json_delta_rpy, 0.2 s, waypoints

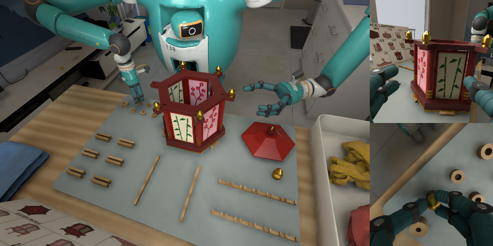R 290 -168 826, 0 0 -100, 64 77 0, 7, tips 0 -13 145, 12 12 146, -12 11 146. L 302 296 935, 50 -86 0, -86 -50 0, 89, tips 0 54 145, 12 -53 146, -12 -53 147. Base. Camera 796 265 1340, -62 -27 -74, -33 94 -7

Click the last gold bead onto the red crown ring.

{"right": {"position": {"x": 0.0, "y": 0.0, "z": 3.5}, "grip": 0.00, "thumb": {"thumb_x": 0.0, "thumb_y": 10.1, "thumb_z": -4.1}, "index": {"index_x": 0.0, "index_y": -6.9, "index_z": -2.8}, "middle": {"middle_x": 0.0, "middle_y": -8.8, "middle_z": -3.6}}, "left": {"thumb": {"thumb_x": 0.0, "thumb_y": 0.3, "thumb_z": 0.0}, "index": {"index_x": 0.0, "index_y": -0.5, "index_z": -0.2}, "middle": {"middle_x": 0.0, "middle_y": -0.5, "middle_z": -0.2}}, "base": {"forward": 0.1, "left": 0.0, "turn_left": 0.0}}
